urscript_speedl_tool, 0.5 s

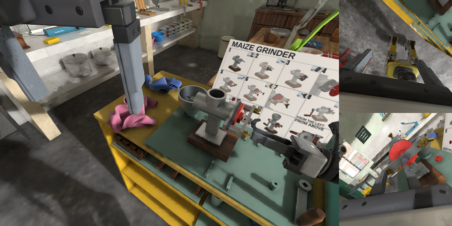R 224 314 263, -81 0 58, 51 48 71, 42. L -95 101 143, 0 100 0, 98 0 -18, 110. Base. Camera 470, 0 67 74, 100 0 0

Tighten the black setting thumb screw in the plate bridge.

speedl(in_tool([0.061, 0.011, 0.001, 0.00, 0.01, -0.49]), a=5) # right
rq_move(157) # right
speedl(in_tool([0.000, 0.000, 0.000, 0.00, 0.00, 0.00]), a=5) # left
rq_move(0) # left
set_base([0.000, 0.000, 0.000])
